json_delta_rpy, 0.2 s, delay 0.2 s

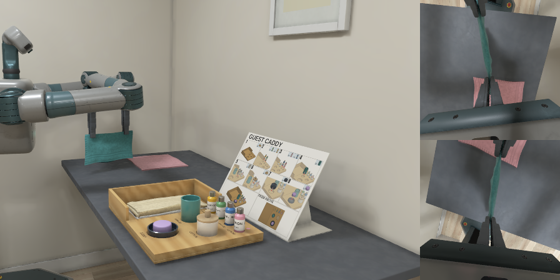R 375 63 985, 0 0 -100, 36 -93 0, 4. L 539 126 985, 0 1 -100, -36 93 1, 4. Base. Camera 238 -1875 1324, 34 92 -18, 94 -34 3

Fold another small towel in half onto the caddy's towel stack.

{"right": {"position": {"x": -0.1, "y": 0.6, "z": -0.6}, "grip": 0.00}, "left": {"position": {"x": 0.2, "y": -0.3, "z": -0.1}, "grip": 0.00}, "base": {"forward": 8.3, "left": -22.3, "turn_left": -1.0}}
